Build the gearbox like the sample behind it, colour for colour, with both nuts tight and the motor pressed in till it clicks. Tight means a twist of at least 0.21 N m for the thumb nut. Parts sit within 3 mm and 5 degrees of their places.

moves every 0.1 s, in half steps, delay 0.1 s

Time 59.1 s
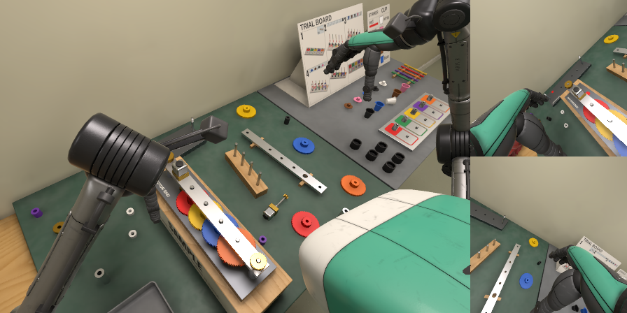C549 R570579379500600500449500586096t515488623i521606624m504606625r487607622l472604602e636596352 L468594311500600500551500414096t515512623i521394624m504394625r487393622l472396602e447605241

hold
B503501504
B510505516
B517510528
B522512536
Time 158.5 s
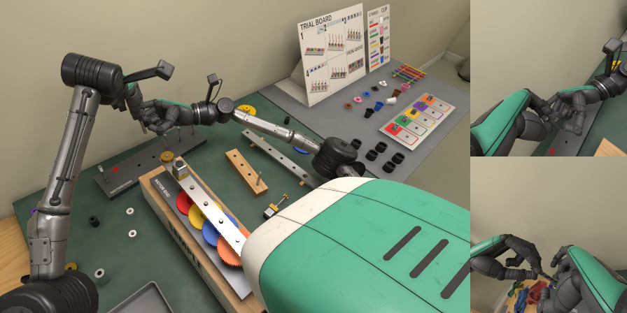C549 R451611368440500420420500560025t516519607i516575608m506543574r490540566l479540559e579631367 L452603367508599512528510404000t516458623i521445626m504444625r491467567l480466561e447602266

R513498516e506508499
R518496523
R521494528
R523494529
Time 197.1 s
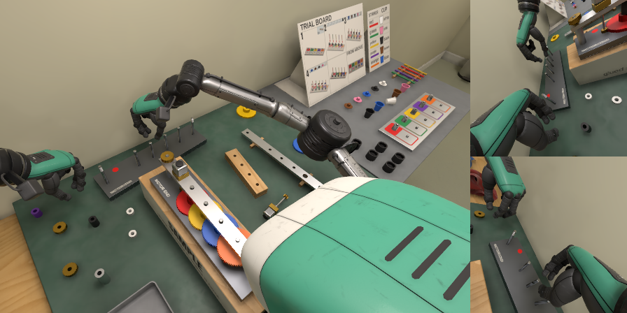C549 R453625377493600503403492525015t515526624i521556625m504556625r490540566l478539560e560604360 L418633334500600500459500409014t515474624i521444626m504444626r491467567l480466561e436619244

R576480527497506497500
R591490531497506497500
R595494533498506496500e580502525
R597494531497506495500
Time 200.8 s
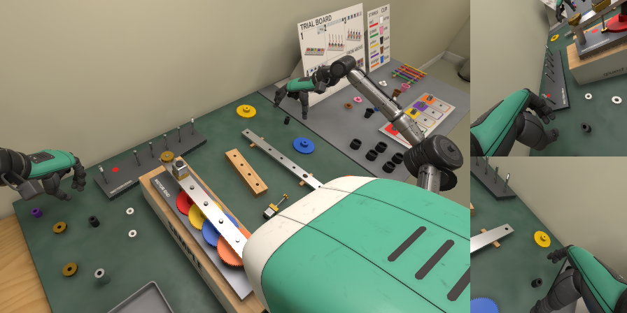C549 R558639428500600500417500556096t515490624i524602625m506603626r490540566l478539560e634616357 L418633334500600500459500409014t515474624i521444626m504444626r491467567l480466561e436619244

Ri500503499
hold
hold
hold
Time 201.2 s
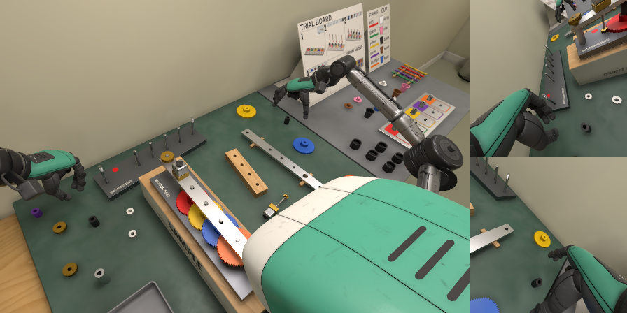C549 R558639428500600500417500556096t515488623i524606624m506607625r490540566l478539560e634616357 L418633334500600500459500409014t515474624i521444626m504444626r491467567l480466561e436619244

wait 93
R500500500t500511501i500494501m500494500
R502504501t500517501i500489501m500488500
R502508501t499517501i500488500m500487500
R503514503t499514500i500488500m500487500
R505520504t500514500i500488500m500488500
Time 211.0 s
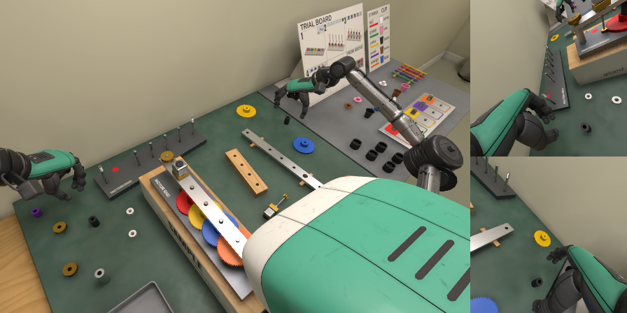C549 R558641428500600500417500556075t515505624i524594625m506595625r490540566l478539560e634616357 L418633334500600500459500409014t515474624i521444626m504444626r491467567l480466561e436619244

R506524502t500513500i500487500m500488500
R504526501t500512500i500488500m501488500
R502526501t500509500i500488500m501488500
R500524500t500501500i500490500m500488500
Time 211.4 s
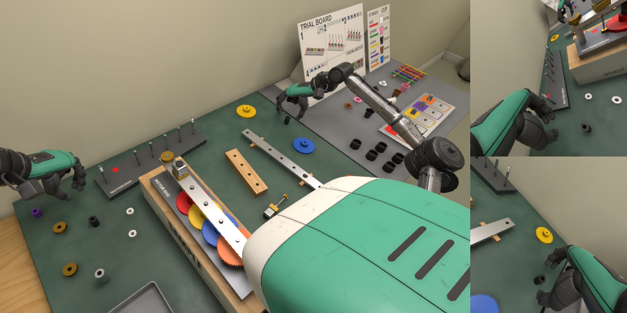C549 R559646429500600500417500556045t515520624i524578625m506580625r490540566l478539560e635617356 L418633334500600500459500409014t515474624i521444626m504444626r491467567l480466561e436619244

R500518500t500501500i500495500m500495500
R500512500t500501500i500497500m500496500
R501508498t501507499i499497499m500498499l501500499
Rt500500501i500499500m500498500l501500500
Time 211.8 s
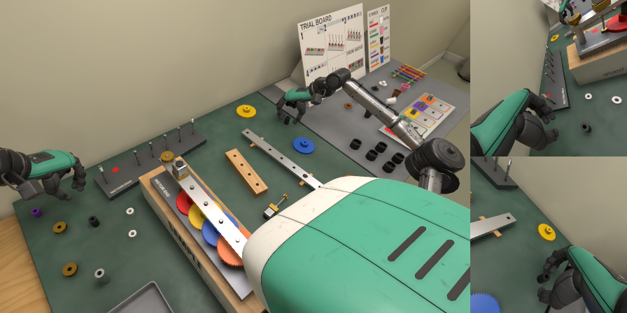C549 R559650429500600500417500556035t515521624i524571625m506572625r490540566l478539560e635618356 L418633334500600500459500409014t515474624i521444626m504444626r491467567l480466561e436619244

Rt500504500i500497500m500497500
Rt501514497i499492499m500492498r500501498l500500498
Rt499500500i500501500m500501500r500500501l500500501
Rt500500501i500499501m500499501r500500501l500500501
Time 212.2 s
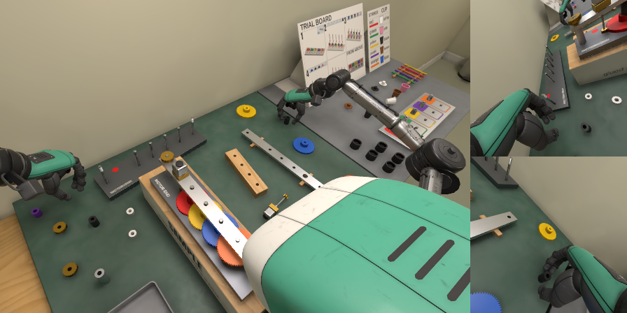C549 R559650429500600500417500556025t515527624i523567625m506567625r490540565l479539559e636618356 L418633334500600500459500409014t515474624i521444626m504444626r491467567l480466561e436619244

Rt499499502i501498501m500498502l500500501
Ri500496500m500496500
Rt500506500i500494500m500494500
Rt500506500i500494500m500494500
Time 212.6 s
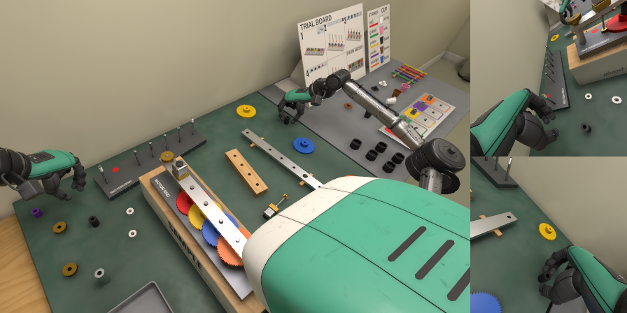C549 R559650429500600500417500556019t515531625i524564625m506564625r490540566l479539560e636618356 L418633334500600500459500409014t515474624i521444626m504444626r491467567l480466561e436619244

Rt500506500
Rt500501500i500499500m500495500
Rm500494499
Rm500497500
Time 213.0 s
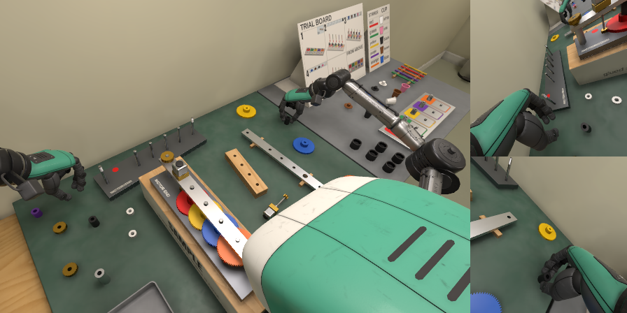C549 R559650429500600500417500556012t514533625i524561626m507558626r490540566l479539560e636618356 L418633334500600500459500409014t515474624i521444626m504444626r491467567l480466561e436619244

Rt501509498i499495499m500499499r500500499
Rt501514496i499493498m500498498r500500497l501500497
Rt500510498i500495499m500499499
Ri499494498m499497498r500500497
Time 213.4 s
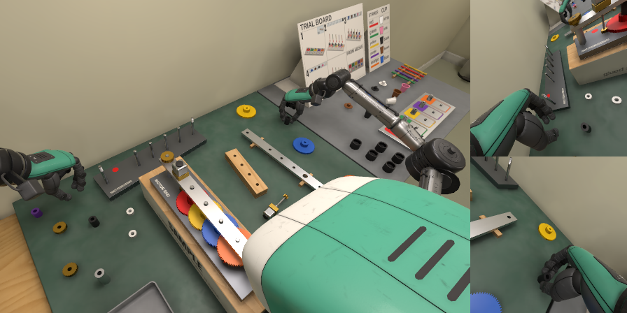C549 R559650429500600500417500556010t514535625i524560626m507558625r490540565l479539558e636618356 L418633334500600500459500409014t515474624i521444626m504444626r491467567l480466561e436619244

R500498500t501510497i499493498m499496498r500500497l500500498
R500494500t502510497l500500498
R500488500i499494498r500500497l500500498
R500484500m500498499r500500497l501501498
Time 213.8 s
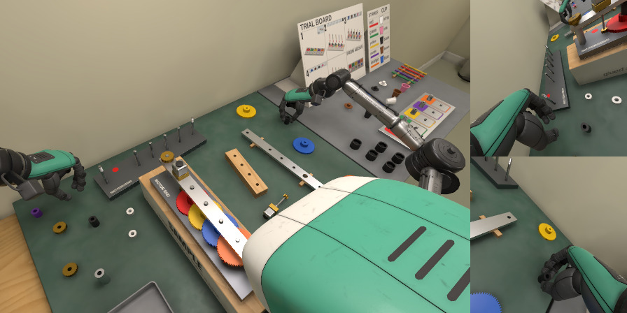C549 R559649429500600500417500556008t514536625i525560626m506556624r490540561l479539555e635618356 L418633334500600500459500409014t515474624i521444626m504444626r491467567l480466561e436619244

R500482500
R500482500i498492498r500501498l500501498
R500484500
hold
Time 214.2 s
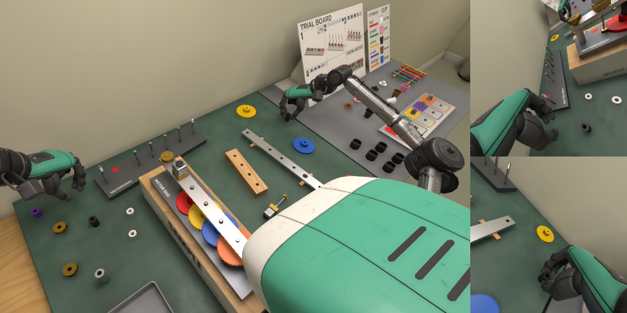C549 R559646429500600500417500556008t514536625i525561626m506556624r490540559l479540553e635617357 L418633334500600500459500409014t515474624i521444626m504444626r491467567l480466561e436619244

Rt503509497i498492497r500501498l500501499
hold
hold
R500494500m500499500r499502499
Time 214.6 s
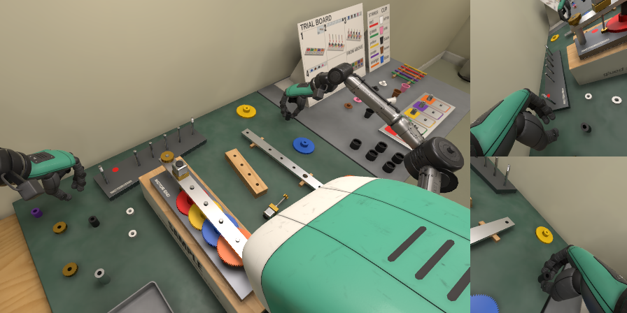C549 R559645429500600500417500556008t514536624i524560626m506556624r490541557l478541552e635617357 L418633334500600500459500409014t515474624i521444626m504444626r491467567l480466561e436619244

R500488500
R500478500
R501468498
R498458496
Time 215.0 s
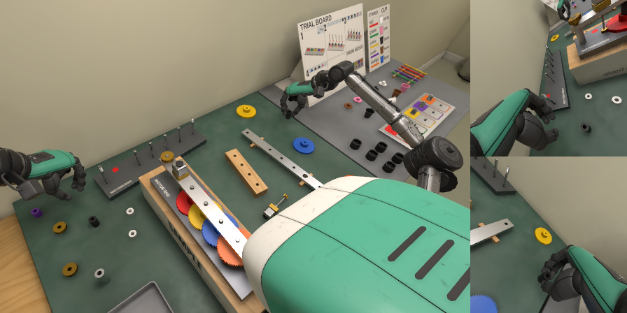C549 R559643429500600500417500556008t514536624i524561626m506557625r490543556l478542552e634617357 L418633334500600500459500409014t515474624i521444626m504444626r491467567l480466561e436619244

R492452494
R481452489500498500500
R469456484500496500500
R449466473498492499500
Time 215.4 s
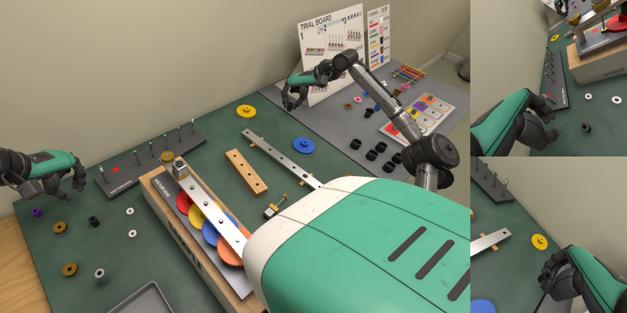C549 R557633428499600500417499556008t514536624i524561626m506557625r490543556l478542552e631615359 L418633334500600500459500409014t515474624i521444626m504444626r491467567l480466561e436619244

R434474463500490500500
R424478460500490500500
R422480459500490500500e463488516
R422482459500490500500
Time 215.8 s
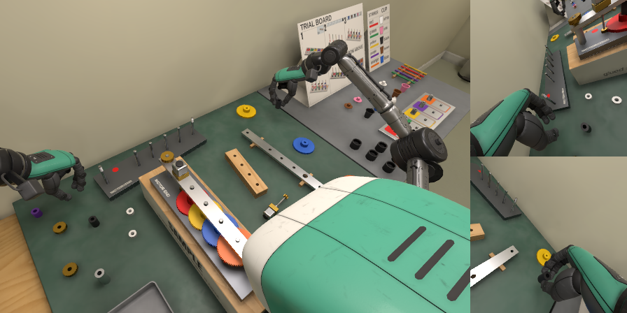C549 R542627420500600500413500549008t514536624i524561626m506557625r490543556l478542552e622613363 L418633334500600500459500409014t515474624i521444626m504444626r491467567l480466561e436619244

R424480460500492500500
R425482461500490500500
R425482461500490500500
R424484460500490500500
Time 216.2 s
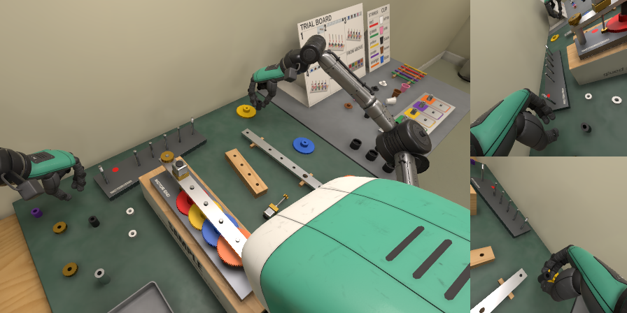C549 R527623413500600500410500544008t514536624i524561626m506557625r490543556l478542552e614612366 L418633334500600500459500409014t515474624i521444626m504444626r491467567l480466561e436619244

R421486460502490501500e445484509
R416490464500490503500
R414494465499492502500
R413500467500492500500t504508498i498491497
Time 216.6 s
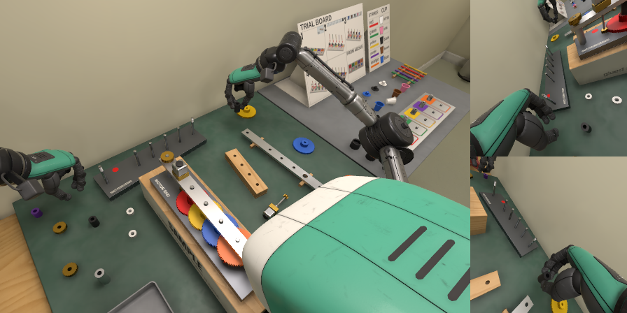C549 R509620404500600500407500537008t514536624i524561626m506557625r490543556l478542552e602609368 L418633334500600500459500409014t515474624i521444626m504444626r491467567l480466561e436618244

R413502470502492501500
R414504472502492501500e431488495
R415504474502492501500t503510497l500500499
R420504475502492501500t503511497i498490497
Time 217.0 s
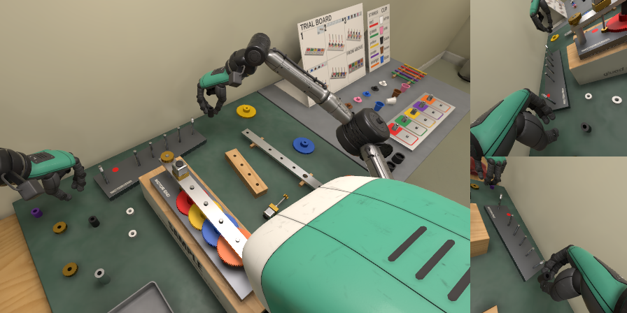C549 R490621398500600500405500531008t515535625i524561626m506556625r490543556l478542552e586607368 L418633334500600500459500409014t515474624i521444626m504444626r491467567l480466561e436619244

R425508477500492500500t503512497
R439512483500494500500t503513496m500498499
R454514490i498489496
R470518498502498501500t502510497i498489496m501499500
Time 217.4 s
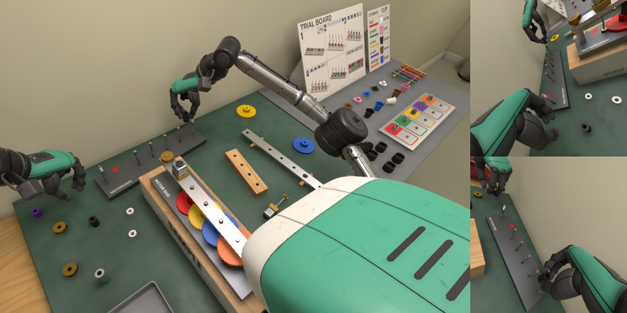C549 R472623393501600500403501525008t515536625i524561626m506556625r490543556l478542551e569606364 L418633334500600500459500409014t515474624i521444626m504444626r491467567l480466561e436619244

R481520505t502508498i498491497m501500500
R491518505
R497510503
R499504502
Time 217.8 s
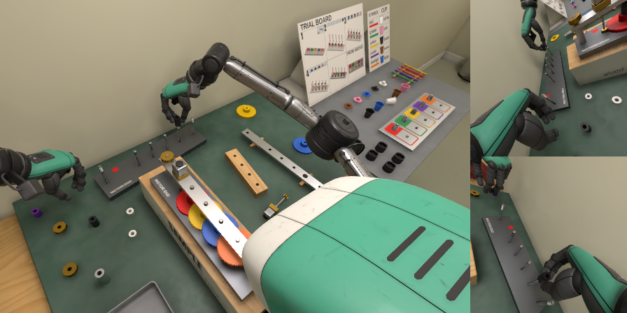C549 R469627394500600500403500524008t514535625i524560626m507557625r490543556l478542551e567607364 L418633334500600500459500409014t515474624i521444626m504444626r491467567l480466561e436619244

R500500500
hold
hold
R500500500499500502500
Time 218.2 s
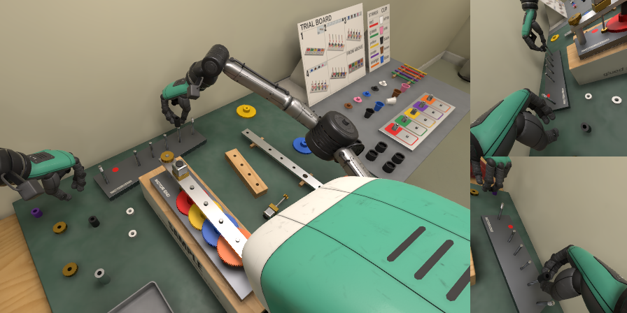C549 R468628394500600500403500524008t514535625i524560626m507557625r490543556l478542551e567608364 L418633334500600500459500409014t515474624i521444626m504444626r491467567l480466561e436619244

hold
R503504500499500502500
R504506501496500502500
R504506501
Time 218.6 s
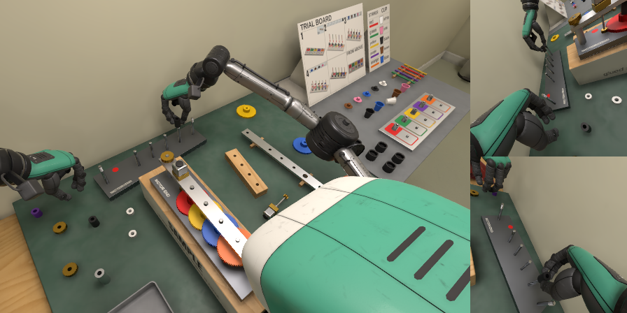C549 R469629394499600498403499524008t514535625i524560626m507557625r490543556l478542551e568609364 L418633334500600500459500409014t515474624i521444626m504444626r491467567l480466561e436619244

R503504500
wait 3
R500500500
hold
R498504499
